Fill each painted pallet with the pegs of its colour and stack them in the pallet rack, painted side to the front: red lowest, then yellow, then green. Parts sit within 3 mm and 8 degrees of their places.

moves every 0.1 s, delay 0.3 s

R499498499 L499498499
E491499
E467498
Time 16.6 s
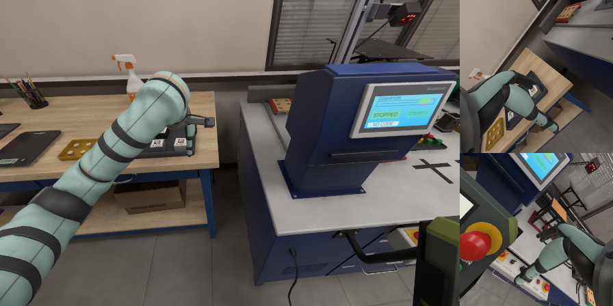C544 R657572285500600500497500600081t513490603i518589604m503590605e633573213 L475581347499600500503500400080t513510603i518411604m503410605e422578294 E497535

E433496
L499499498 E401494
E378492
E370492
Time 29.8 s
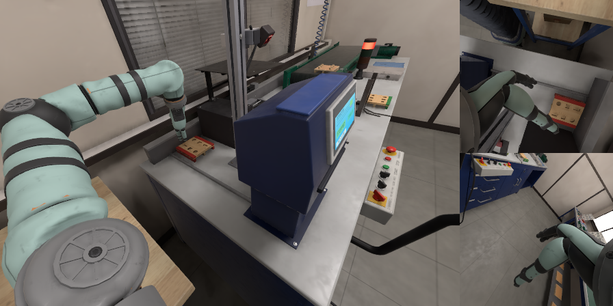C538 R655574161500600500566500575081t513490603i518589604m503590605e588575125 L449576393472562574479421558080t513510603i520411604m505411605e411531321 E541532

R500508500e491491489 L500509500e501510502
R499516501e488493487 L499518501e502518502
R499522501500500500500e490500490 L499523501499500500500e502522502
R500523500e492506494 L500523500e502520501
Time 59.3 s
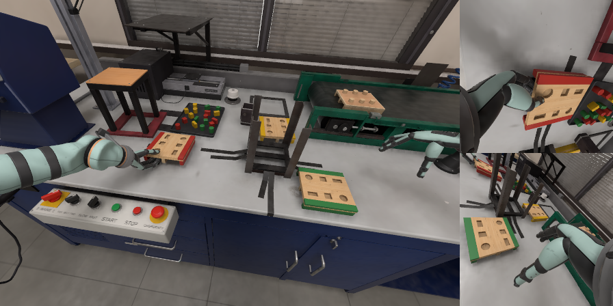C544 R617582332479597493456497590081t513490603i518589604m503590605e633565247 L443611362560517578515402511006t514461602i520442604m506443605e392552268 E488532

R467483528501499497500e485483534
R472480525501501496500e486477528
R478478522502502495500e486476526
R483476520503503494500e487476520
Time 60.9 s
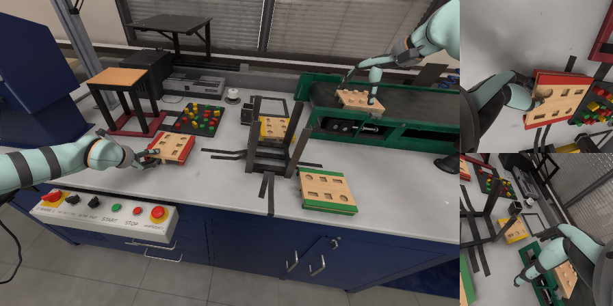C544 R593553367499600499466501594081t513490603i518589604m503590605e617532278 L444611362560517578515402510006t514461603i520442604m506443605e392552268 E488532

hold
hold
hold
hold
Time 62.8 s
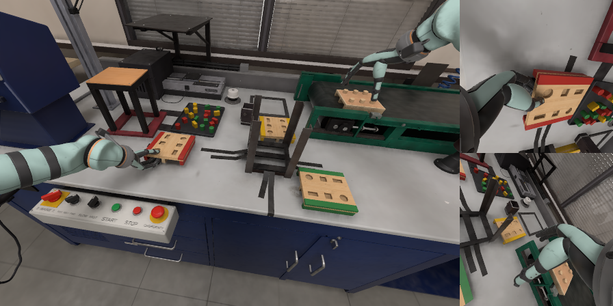C545 R594550367500600500468500595081t513490603i520589604m505590605e617530277 L444611362560517578515402511006t514462603i520442604m505444605e392552268 E488532

L500500500495500504500t500489495i499506498m500507497
L501502500489500507500t501500500i501500500m501500500
L502503501485499509500t500501500i501499500m500499500
L503503502483499510500t500502500i500499500m500499500
L503503502483499511500t500502500i500499500m500499500
L502503501483499511500t500503500i500498500m500498499
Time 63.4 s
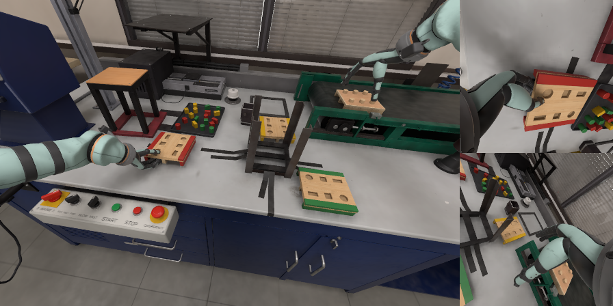C545 R594550367500600500468500595081t513490603i520589604m505590605e617530278 L444612362559527576520404519007t514462603i520441604m506442605e395550271 E488532

L498501497487499508500t500515501i500493500m500494499
L495499492492499505500t499519501i499491501m500495500
L492495489496500503500t499518500i499495500m500499500
L490487486t500507500i500501500
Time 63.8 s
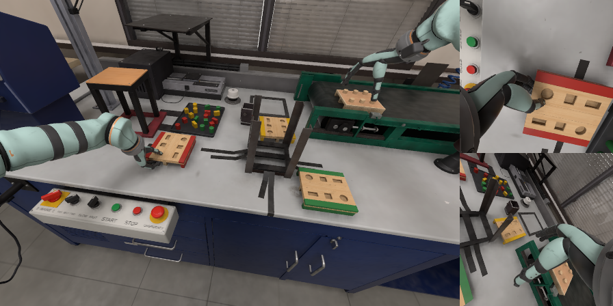C545 R594550367500600500468500595081t513490603i520589604m505590605e617530277 L444615363552554566534416542014t513466603i521438605m506440605e407546278 E488532

L491471485t500500501i500504500m500503500
L492457485t500497500i500504500
L494448482t500498500i500504500
L496443479i500504500
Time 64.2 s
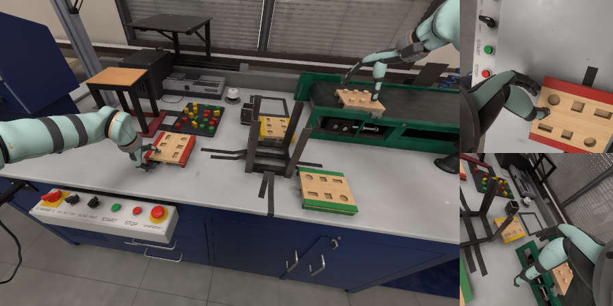C545 R594550367500600500468500595081t513490603i520589604m505590605e617530277 L441613359549561562538421549038t513485604i520432605m506437605e406542277 E488532

L497442477i500504500
L498443477i500502500
L498443477
L497443477e496471479
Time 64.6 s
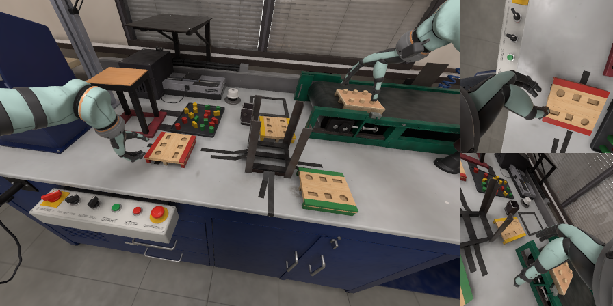C545 R594550367500600500468500595081t513490603i520589604m505590605e617530277 L439592352548561563538421548031t513482604i520437605m506439605e398529270 E488532

L497444476
L497444473
L496446470
L496448468
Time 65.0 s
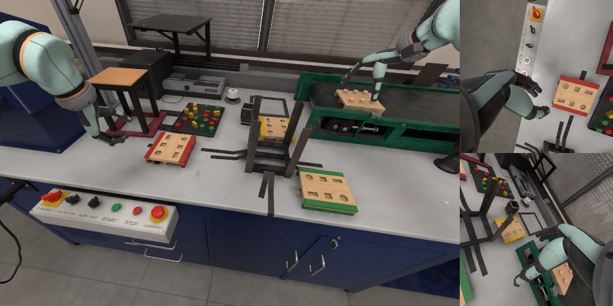C545 R594550367500600500468500595081t513490603i520589604m505590605e617530278 L438567342548561563538421548030t513482604i520439605m506439605e394516260 E488532

L496450466
L496451464
L496454463
L496458466
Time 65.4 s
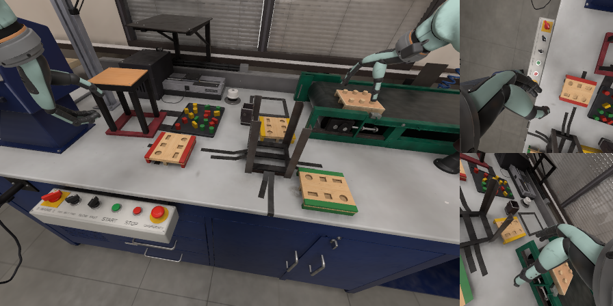C544 R594551367500600500468500595081t513490603i520589604m505590605e617530278 L436544330548561563538421548030t513482604i520439605m506439605e391506248 E488532

L497466474
L498475483
L499486491
hold
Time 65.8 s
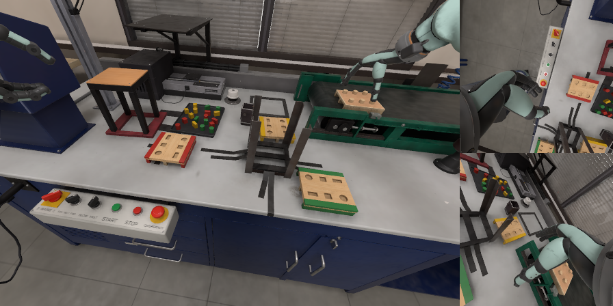C544 R594551367500600500468500595081t513490603i520589604m505590605e617530278 L434525314549561562538421548030t513482604i520439605m506439605e389501237 E488532

hold
hold
hold
hold
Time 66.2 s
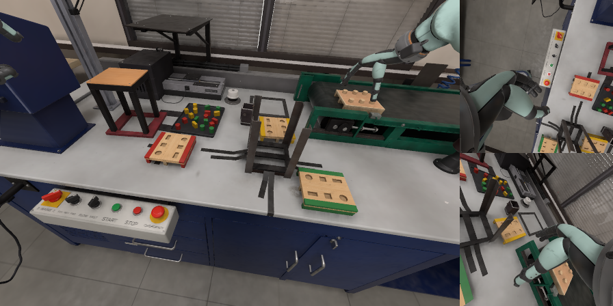C544 R594551367500600500468500595081t513490603i520589604m505590605e617530278 L434518310549561562538421548030t513482604i520439605m506439605e389499235 E488532

L499499498
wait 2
L499499499
B504504504
B512511510
B520518516
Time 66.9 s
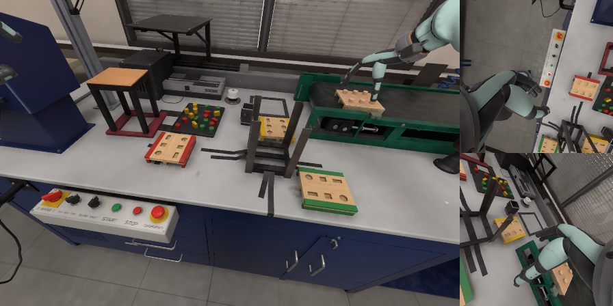C544 R594551367500600500468500595081t513490603i520589604m505590605e617530278 L434518310549561562538421549030t513482604i520439605m506439605e389499235 E488532

B527525523
B533531529
B538537533
B542541537
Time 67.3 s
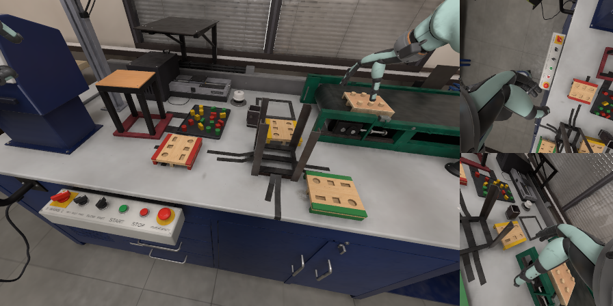C544 R593551368499600500468499595081t513490603i520589604m505590605e615531280 L433518311548562562538421548030t513482604i520439605m506439605e387500236 E488532

B545543539
B547545541
B547545541
B545544540
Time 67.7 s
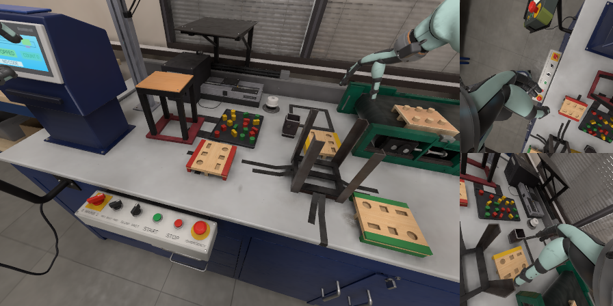C544 R593551368500600500468500595081t513490603i520589604m505590605e616530278 L433518310549562562538421549030t513482604i520439605m506439605e389499235 E488532

B542541537
B539537534
B534532530
B527526523
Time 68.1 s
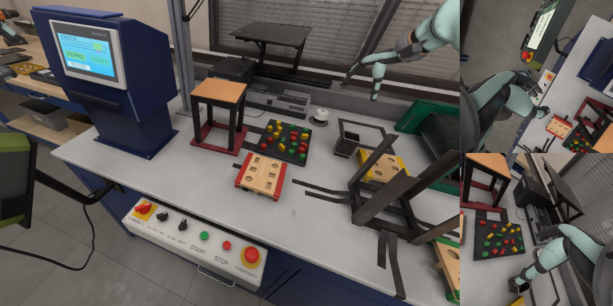C545 R594551367500600500468500595081t513490603i520589604m505590605e617530277 L433519310549562562538421549030t513482604i520439605m506439605e389499234 E488532

B520519517
B512511511
B505504504
hold
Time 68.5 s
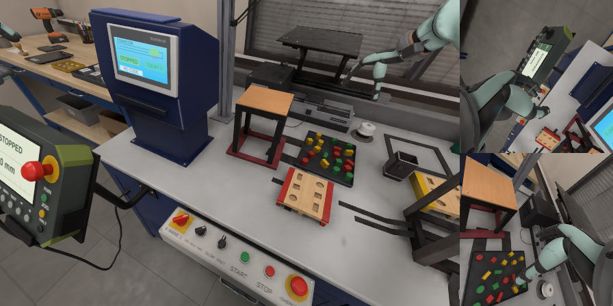C545 R594550367500600500468500595081t513490603i520589604m505590605e619530277 L434519309549561562537421549030t513482604i520439605m506439605e390499233 E488532

hold
hold
hold
hold
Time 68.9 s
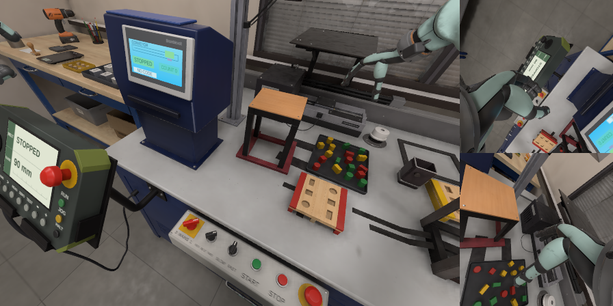C544 R594550367500600500468500595081t513490603i520589604m505590605e618530277 L434518309549561562538421548030t513482604i520439605m506439605e390499234 E488532

hold
hold
hold
hold
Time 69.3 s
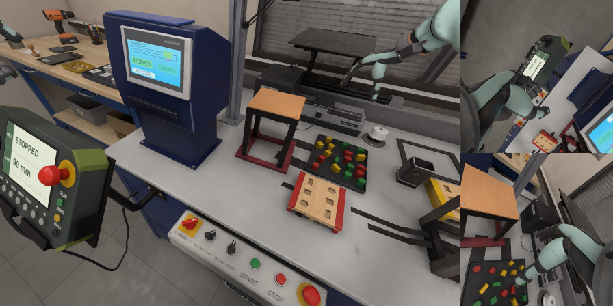C544 R594551367500600500468500595081t513490603i520589604m505590605e617530278 L433519310549562562538421549030t513482604i520439605m506439605e390499235 E488532

R497510497500501500500t500503501i500494501m500497500
R495524494500503500500t500508501i500489501m500491500
R495537492500505500500t500511501i500486501m500488500
R493547490500506500500t500512500i500488500m500488500
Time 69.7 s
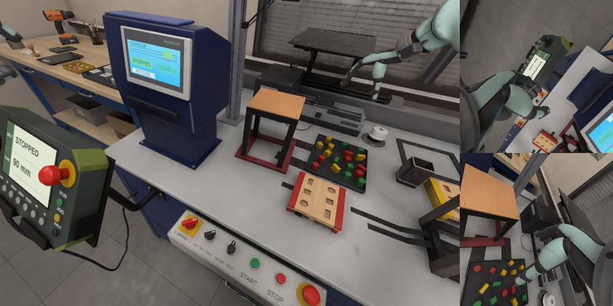C544 R594551367500600500468500595081t513490603i520589604m505590605e617530278 L433518310549561562538421548030t513482604i520439605m506439605e389499235 E488532

R492553488500506500500t500511500i500489500m500488500
R491556488500506500500t500511500i500490500m500488500
R491557488500506500500t500511500i500496500m500489500
R491556489500506501500t500504500i500496500m500495500
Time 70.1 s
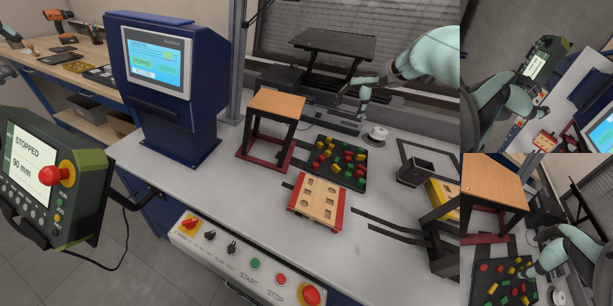C544 R591567365500600500475500597062t513501605i520574606m505578605e621533273 L433518310549561562538421549030t513482604i520439605m506439605e389499235 E488532

R492554490500506501500t500503500m500497500
R494549491500505500500
R496538494t501513498i500493499m500493498
R498526497t500501500i500499500m500499500e497509507
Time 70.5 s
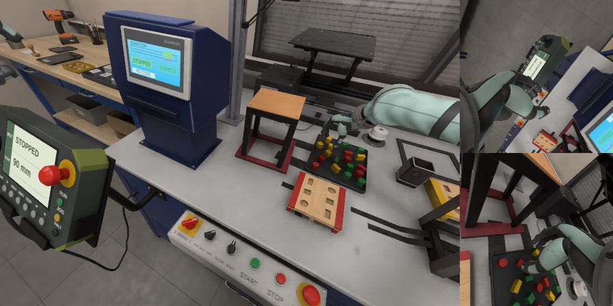C544 R588593360500600500484500599040t513513605i520565606m505565605e624538271 L433518310549561562538421549030t513482604i520439605m506439605e389499235 E488532

R499513499t500499500i500501500
R500502499
Rt500499500
hold
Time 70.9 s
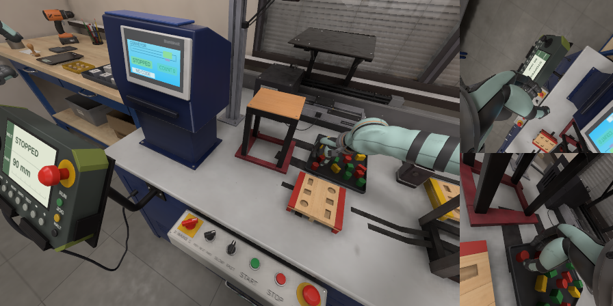C544 R586611358500600500488500599029t513519604i520560605m505560604e623543273 L433518310549562562538421549030t513482604i520439605m506439605e389499235 E488532

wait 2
R499498500
hold
R500498500
hold
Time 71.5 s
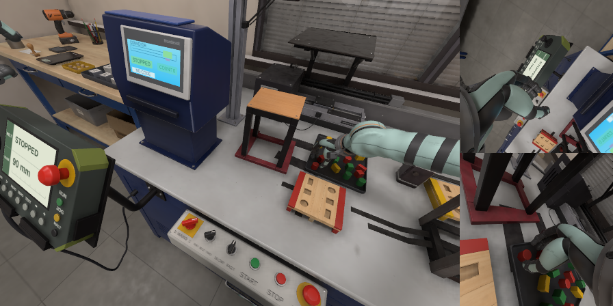C544 R586612358500600500488500599035t513516604i520563605m505563605e623543273 L433518310549561562538421549030t513482604i520439605m506439605e389499235 E488532

hold
R499505499t500503500i500497500m500497500
R499511499t500508500i500491500m500492500
R500510499t500502500i500499500m500499500
